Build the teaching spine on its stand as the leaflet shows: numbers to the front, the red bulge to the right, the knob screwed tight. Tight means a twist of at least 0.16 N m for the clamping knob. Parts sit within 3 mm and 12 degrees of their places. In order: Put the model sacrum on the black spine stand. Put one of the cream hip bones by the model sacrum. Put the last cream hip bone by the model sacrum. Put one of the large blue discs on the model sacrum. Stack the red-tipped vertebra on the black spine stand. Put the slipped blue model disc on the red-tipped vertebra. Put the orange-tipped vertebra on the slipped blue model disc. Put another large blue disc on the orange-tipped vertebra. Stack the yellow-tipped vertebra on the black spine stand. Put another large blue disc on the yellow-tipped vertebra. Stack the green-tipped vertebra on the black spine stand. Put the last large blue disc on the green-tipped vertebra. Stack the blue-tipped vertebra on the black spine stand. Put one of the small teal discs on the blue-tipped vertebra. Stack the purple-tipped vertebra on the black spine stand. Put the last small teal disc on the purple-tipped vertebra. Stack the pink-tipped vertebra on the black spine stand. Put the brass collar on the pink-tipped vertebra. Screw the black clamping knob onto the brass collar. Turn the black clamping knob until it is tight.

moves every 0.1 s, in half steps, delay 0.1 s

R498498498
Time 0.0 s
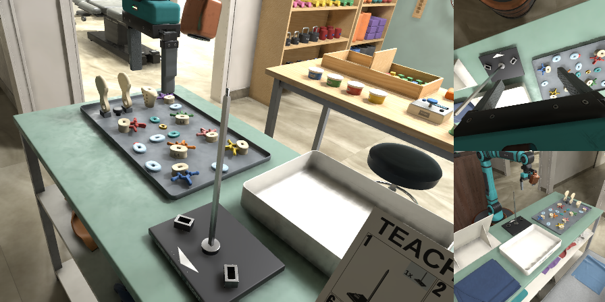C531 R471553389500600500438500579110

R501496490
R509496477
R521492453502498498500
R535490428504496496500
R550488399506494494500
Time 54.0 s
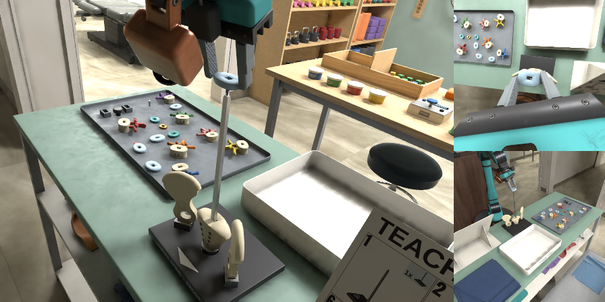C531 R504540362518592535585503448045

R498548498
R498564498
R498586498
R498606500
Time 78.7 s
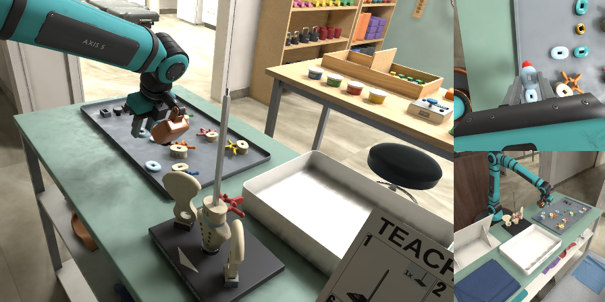C531 R454606439470593522558500581033

R546392407496392498500
R546392409498392498500
R548392409498390498500
R550390411498390500500
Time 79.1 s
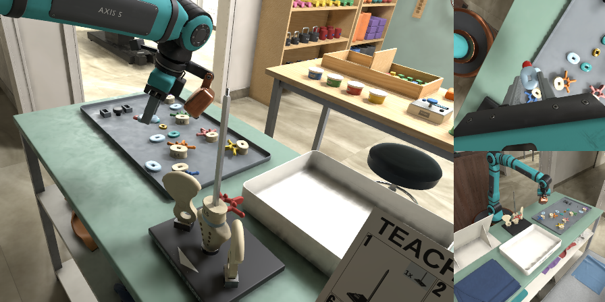C531 R462588423465594499499501600033

R550390411496390500500
R552390412496392500500
R553390414496392498500
R555390414498392498500
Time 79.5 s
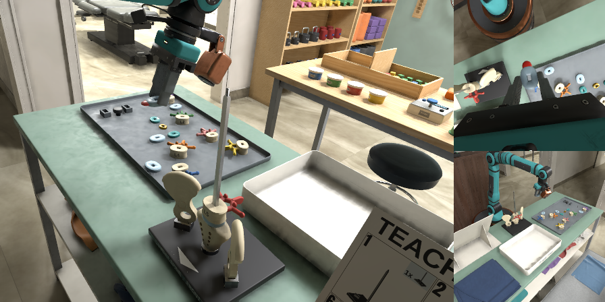C531 R471569409473594478439501579033

R555390416498392498500
R557394416496392500500
R559398416496392498500
R562406410494392498500
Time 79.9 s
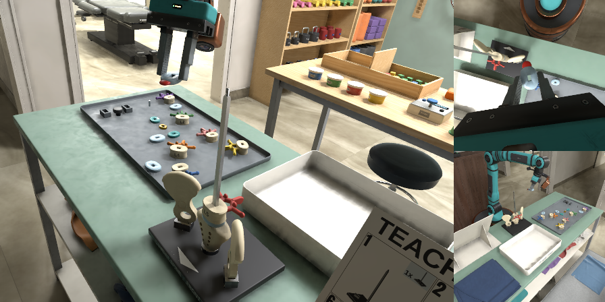C531 R480551395492594466404502527033

R568418403494394496500
R571440395494404496500
R575464393496418496500
R568488399498438496500
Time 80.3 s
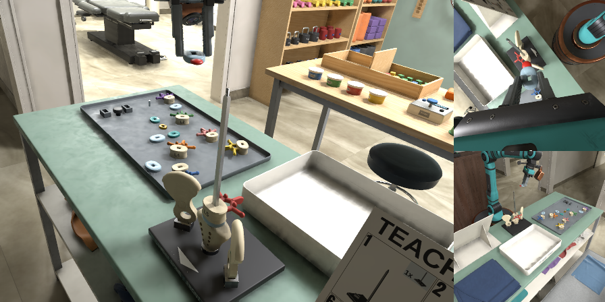C531 R491537379515593466406503466033

R559506414498458496500
R540514437498476496500
R525514460498488498500
R511508479
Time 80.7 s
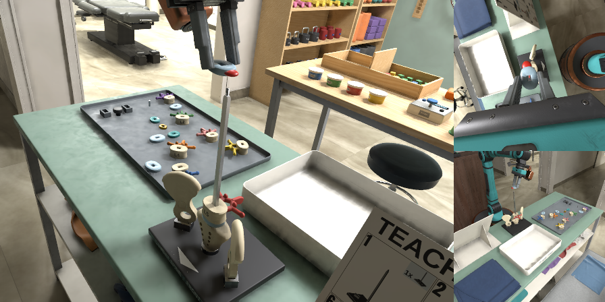C531 R502537364526592471420503440033

R503502492
hold
hold
hold
hold
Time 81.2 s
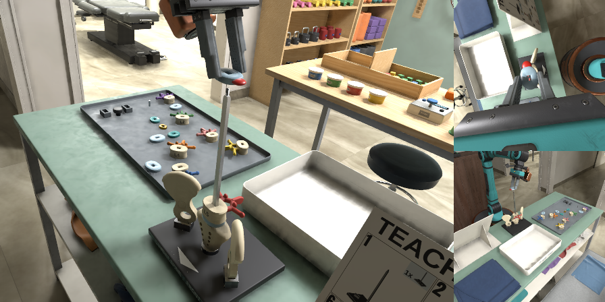C531 R503538361526592471421503438033

hold
R496498500
hold
hold
R498498498
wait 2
R498500500
R500502500
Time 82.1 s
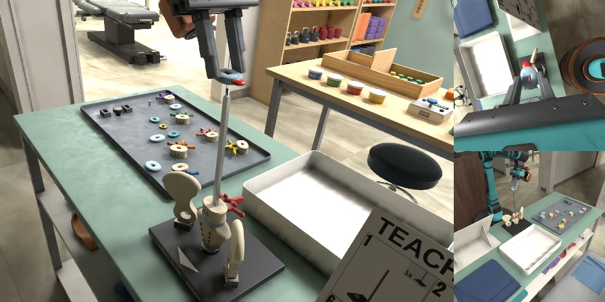C531 R503538361526592471421503438033

R500510500
R500518500
R500528500
R500536500
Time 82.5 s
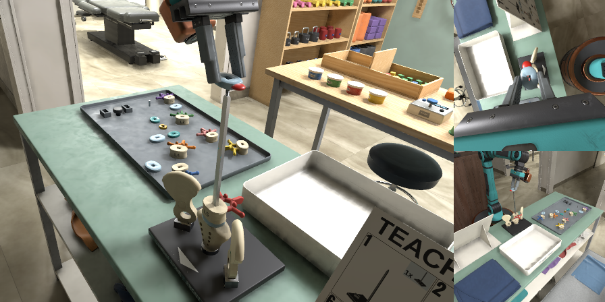C531 R503540362526592471421503438033

R500552498
R498568498
R498592498
R496610500
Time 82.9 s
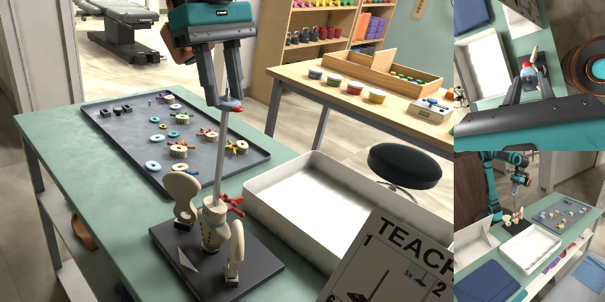C531 R504550361527592471421503438033

R496622500
R496628500
R496628500502498500500
R498626500
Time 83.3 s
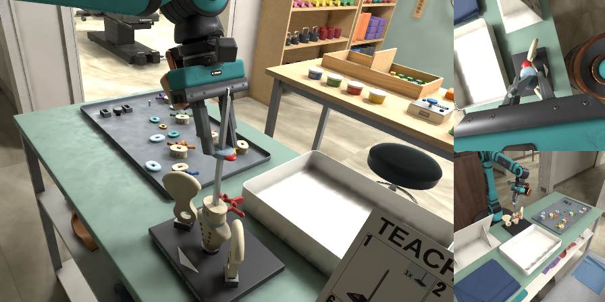C531 R504571361527592471421503438033

R496614500
R496598500
R496566500
R496540500
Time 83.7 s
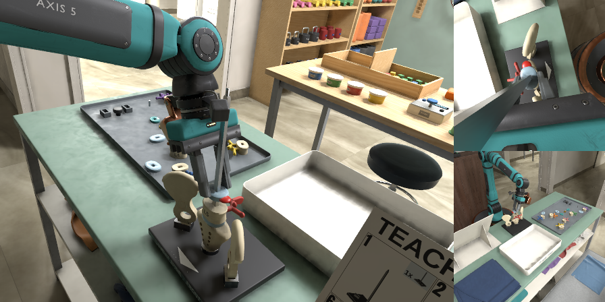C531 R504591361527592471422504438033

hold
R498506500
hold
hold
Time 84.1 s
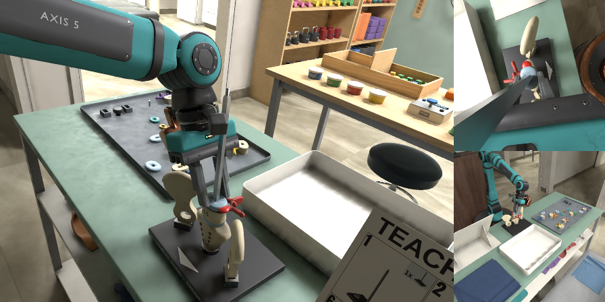C531 R504594361527592472422504438033

R498500500500500500516
hold
hold
hold
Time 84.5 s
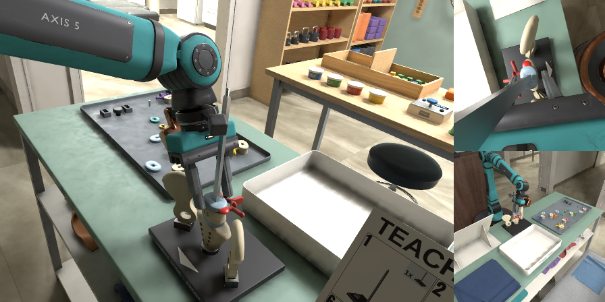C531 R503595362527592471422504438049

R496492500
R494488502
R487478511502500498500
R477468522504500496500
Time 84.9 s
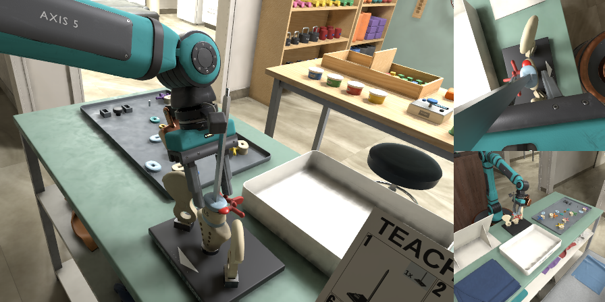C531 R503594362527592472422504438049

R462460537504504496500
R447454552504508496500
R438456566504520498500
R435462574502538498500
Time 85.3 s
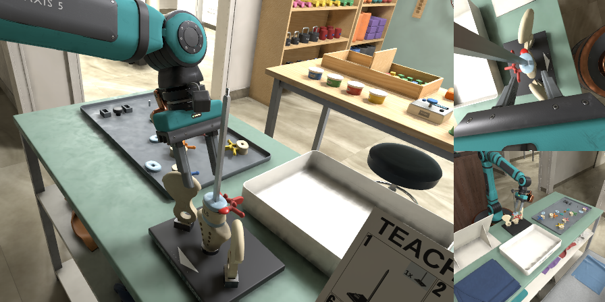C531 R497587369529592473420507440049

R439472576500560500503
R449484575500582502500
R459494571500598504500
R466502566500606504500
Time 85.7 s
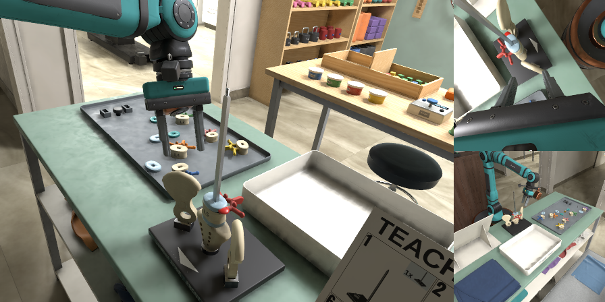C531 R487583382518592465404508472052

R470508564500610504500
R474512564500610502500
R476516566500612502503
R478520568502610502500
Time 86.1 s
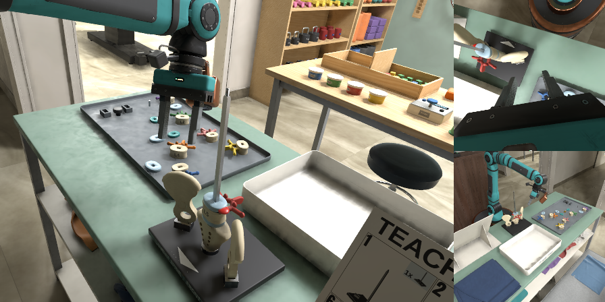C531 R482584392495592462404506528052

R480524569502610504503
R480526569502610504500
R483528571502610502500
R485530573504610500500
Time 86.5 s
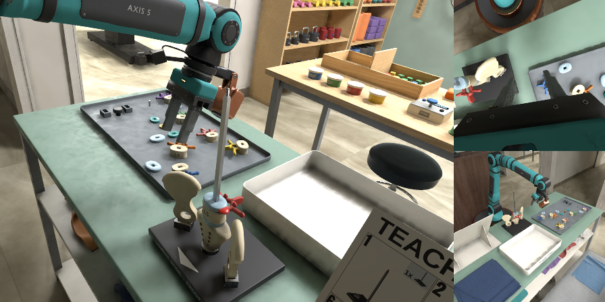C531 R479589406469592476448505585056

R487532575504610500503
R491534575504610500500
R493536577504610500500
R495538576504610500500
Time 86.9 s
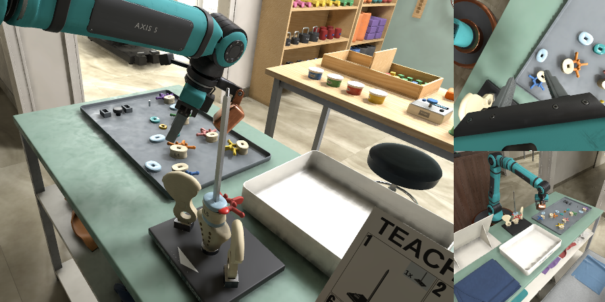C531 R477594417462592497503504600059

R495540576504610498503
R497542576504610498500
R499548574504610498500
R503554572504610496500
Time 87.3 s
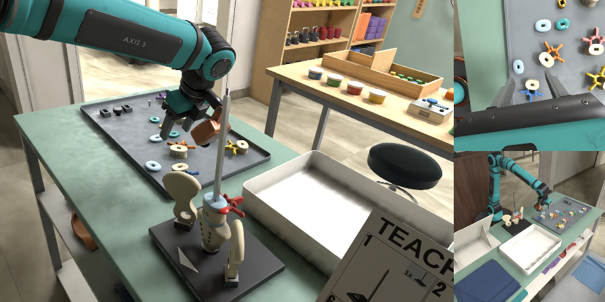C531 R476602432471592525569503572062

R502558564504600496500
R504558554504586496500
R501550540504566498500
R502538526502544498500
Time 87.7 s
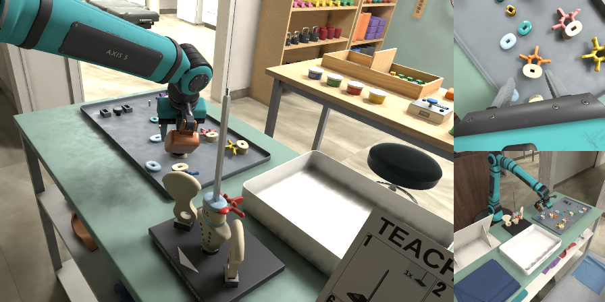C531 R477612443490592537597501523062

R501524512500524498500
R500510504500510498500
hold
hold
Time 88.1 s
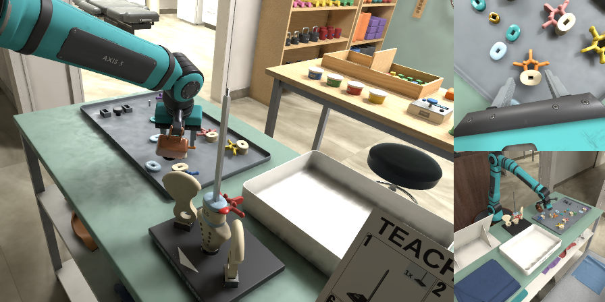C531 R477617446497592538600501507062

hold
R500504498500502500500
R502514500500506500500
R502528500
R502536500500506500500
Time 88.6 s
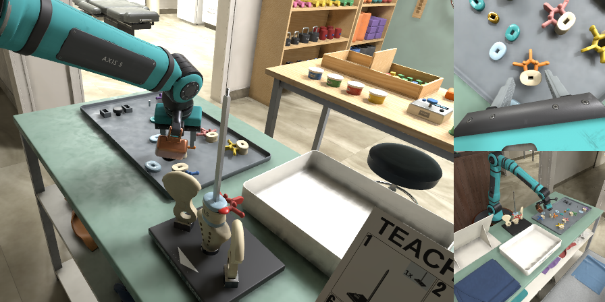C531 R477618446497592539600500506062

R502532500
R500522500
R500510498
hold
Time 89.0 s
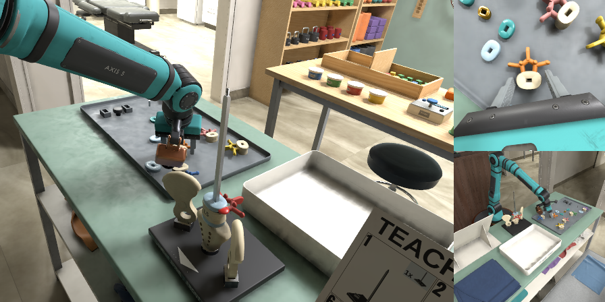C531 R477623446498592539600501504062

hold
R500498498502500500460
R500498498502500500460
R498498498500500500460
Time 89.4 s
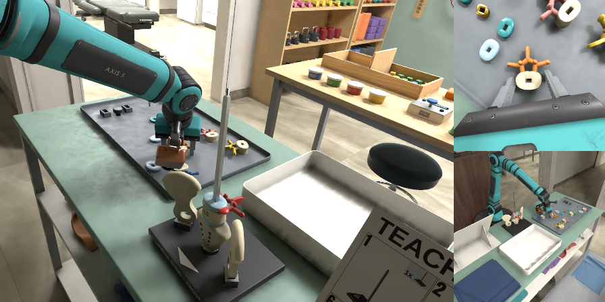C531 R477624446498592539600500504050

R498496498500500500490
R498496498500500500490
R500496498500500500490
hold
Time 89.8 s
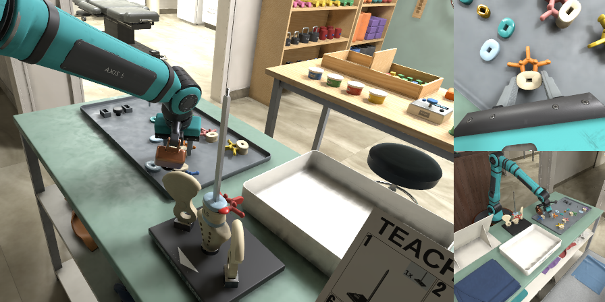C531 R477624446498592539600500504047

hold
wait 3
R500490498
R500478494
R503452486500504500500
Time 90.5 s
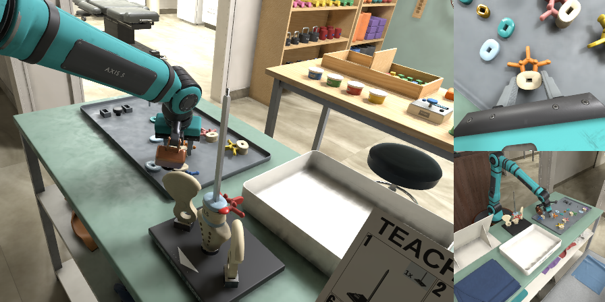C531 R477624446498592539600500504047

R508428471500506500500
R517402453500512500500
R524386434502516500500
R529378416500520500500
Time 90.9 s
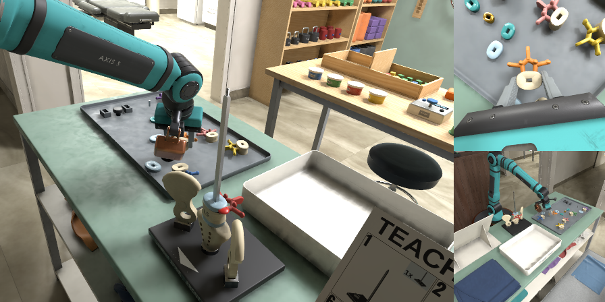C531 R478614442499592539600501500047

R530378406500524500500
R534380400500526502500
R535380397500528502500
R535382395500528502500
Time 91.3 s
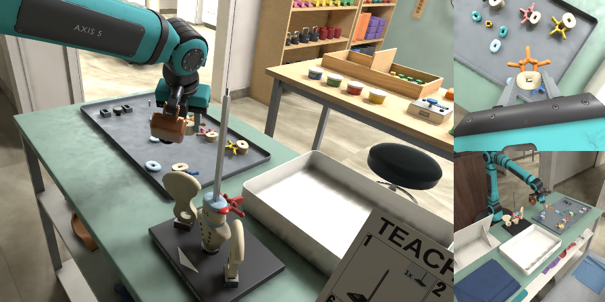C531 R484593428504592539599501487047

R535382395500530500500
R535380395500530500500
R535380395500530500500
R533380396500532500500
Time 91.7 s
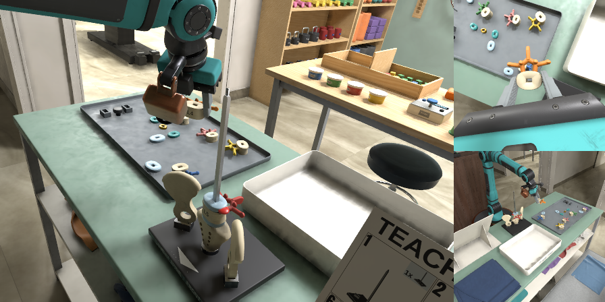C531 R490573410510592538596502471047

R533382394500532500500
R533384392500534500500
R533388388500534502500
R530400384500534502500
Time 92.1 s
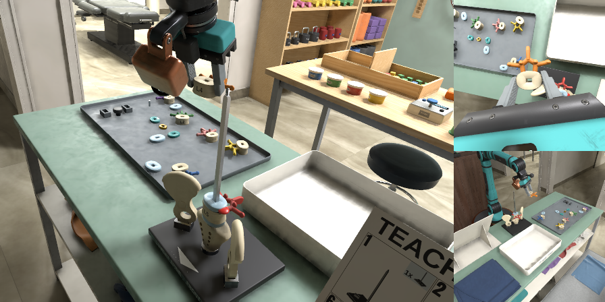C531 R495556394516592536589502455047

R530416382500530502500
R529440388500526500500
R526464402498520500500
R517486427498514500500
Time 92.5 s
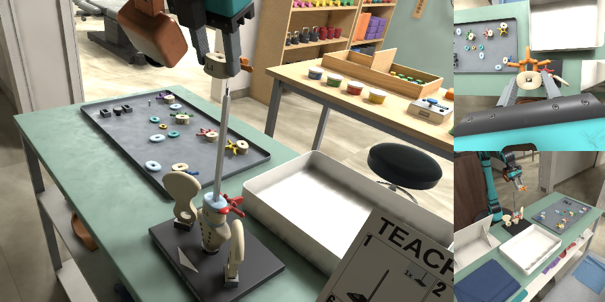C531 R501538372521592533578504438047

R511498453
R504502476
hold
hold
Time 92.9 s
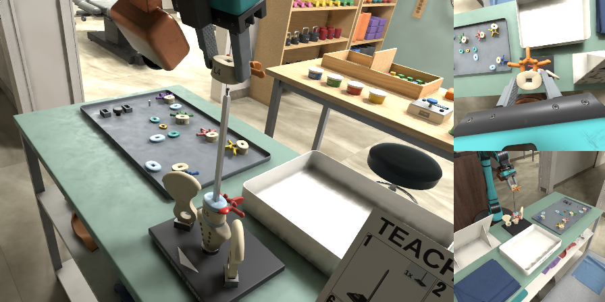C531 R503537362523592531575504433047

hold
R498498500
R500502500
R500508500
R500516500
R500526500
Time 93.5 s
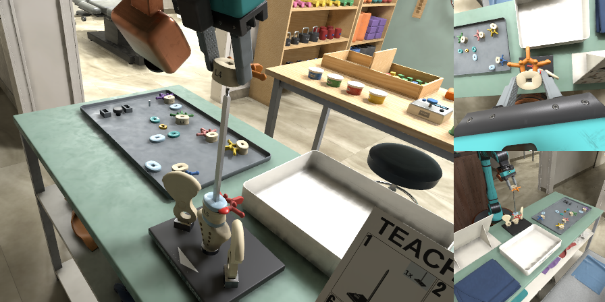C531 R504538362523592531575504433047

R498534500
R498548498
R498562498
R498586498
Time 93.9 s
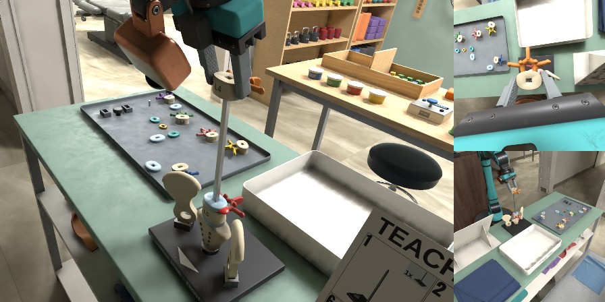C531 R504543362523592531575504434047

R496606498
R496618498
R496624498
R496626500
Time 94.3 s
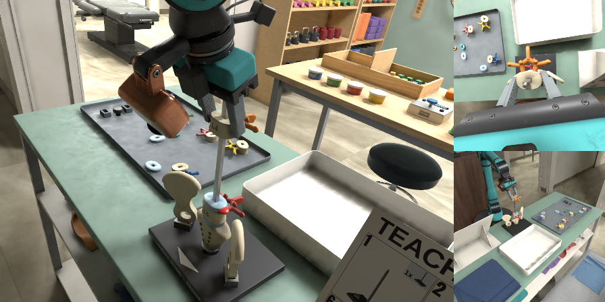C531 R504560362524592531574504433047

R496624500
R496610500
R496594498
R496564498
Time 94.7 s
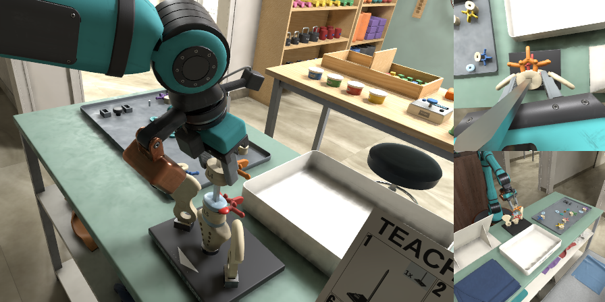C531 R504582362524592531574503433047

R496538498
R496516500
hold
hold
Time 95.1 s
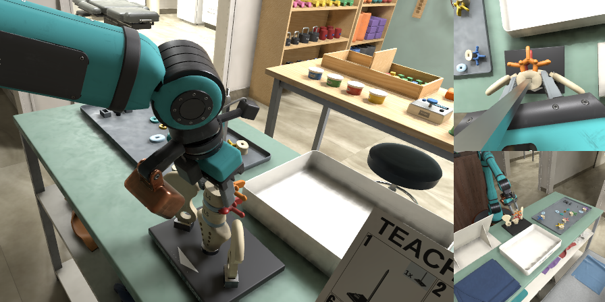C531 R504591362524592531574503433047

hold
R496498500500500502516
hold
hold
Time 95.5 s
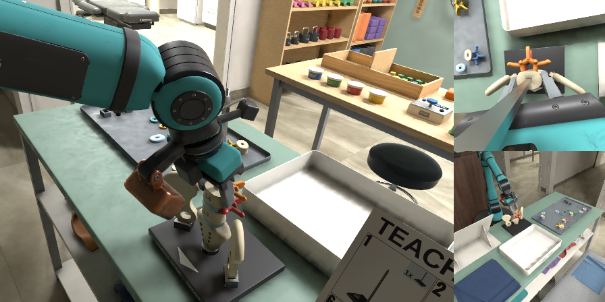C531 R504591362524592531574503433058

R498498498
R498494496
R496488494502500500500
R489478487502500502500
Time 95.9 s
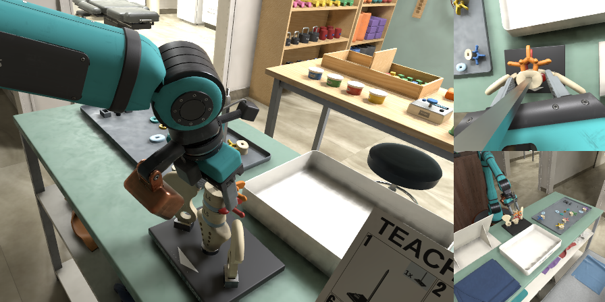C531 R504591362523592531574504433063

R480468473504500504500
R467460460504500504500
R453454449504498504500
R439454458502496502500
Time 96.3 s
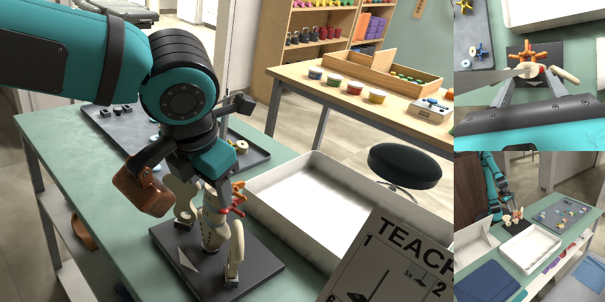C531 R500586357521592533574507433063

R429460483502492500500
R426472527500486498500
R427484573500482496500
R433498611500478496497
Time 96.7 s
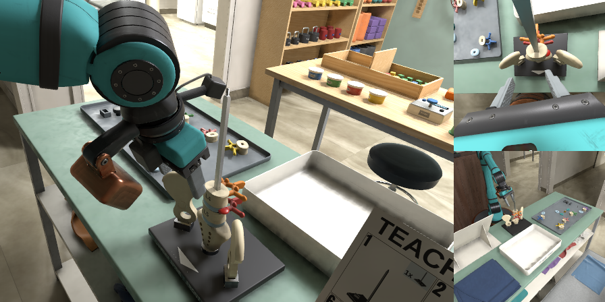C531 R489579356520591535578507438063

R441512634500478496500
R445526644500478496500
R449536648500480496500
R453548645500482498500
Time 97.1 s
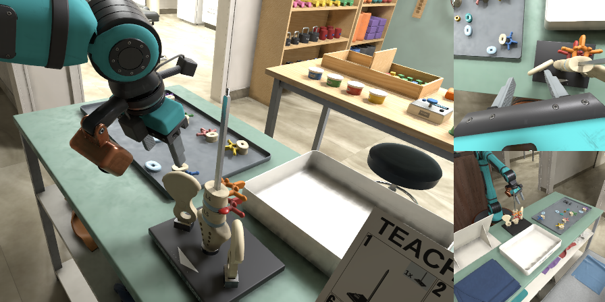C531 R479582378518591536585504448060

R455556643500484498500
R457566639500486498500
R457574635500488498500
R456584627500490498500
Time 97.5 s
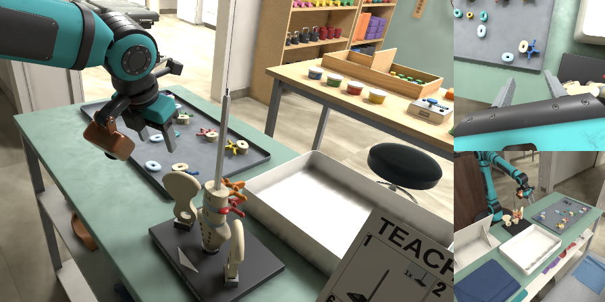C531 R471592403516592537590502455060

R460594617498492498500
R464596601498492498500
R473590580
R480574555
